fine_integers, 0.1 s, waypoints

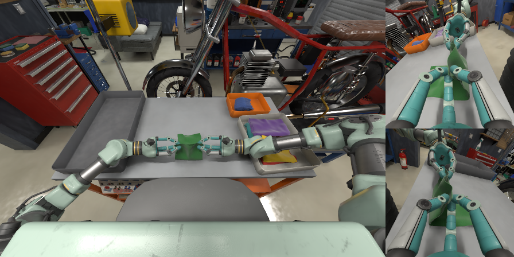R 401 -38 974, 16 96 -23, 95 -21 -21, 0, tips 0 -9 148, 7 6 148, -2 6 146. L 399 72 974, 20 -95 -23, -95 -25 21, 0, tips 0 9 149, 4 -6 148, -4 -6 148. Base. Head 0 52. Camera 100 0 1490, 61 0 -79, 0 -100 0
40121,-3769,97440,-16056,-10797,-10565,6,0,-945,14842,663,570,14844,-186,560,14644,39853,7172,97429,16345,-10584,10792,20,0,901,14866,447,-637,14770,-419,-624,14829,0,0,0,1,9067

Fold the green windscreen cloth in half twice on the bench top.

41259,-3817,97186,-16971,-9644,-10094,1023,0,964,13845,-1345,-743,13444,1285,-769,13396,41036,7197,97185,17188,-9391,10376,1098,0,-929,13866,-1251,737,13437,1427,854,13456,16,78,2,-10,9068
